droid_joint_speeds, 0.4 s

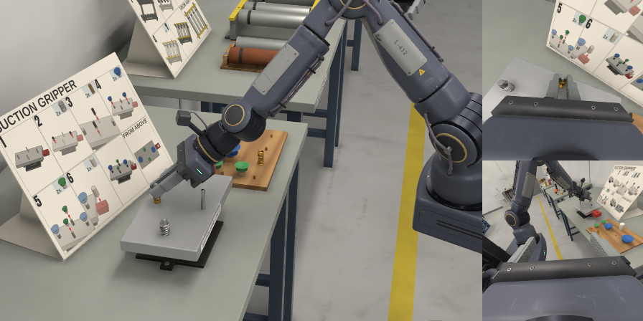R joints 18 17 4 102 48 89 68, 394 -134 320, -13 95 -27, 98 8 -20, 110. L joints -8 45 -57 98 143 14 56, 550 542 118, 59 49 -64, 64 -77 0, 14. Torso joints 523. Camera -351 1575 951, 49 -72 -49, -82 -57 1

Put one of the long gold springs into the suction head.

[0.00, 0.00, 0.00, 0.00, 0.00, 0.00, 0.00, 0.00, 0.00, 0.03, -0.01, 0.00, 0.02, 0.03, 0.00, 0.93, 0.000]
